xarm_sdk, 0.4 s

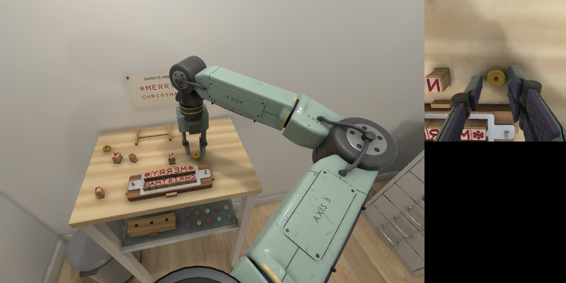R 672 -44 40, 0 0 -100, 1 -100 0, 34. Base. Camera 237 -16 476, 72 -14 -68, -19 -98 0
arm.set_servo_cartesian([672.3, -43.8, 40.5, -179.8, 0.2, 0.7])
arm.set_gripper_position(238)
base.move(0.0, 0.0, 0.0)

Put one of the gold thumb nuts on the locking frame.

arm.set_servo_cartesian([670.8, -44.1, 35.5, -179.8, 0.2, 0.6])
base.move(0.0, -0.2, 0.0)
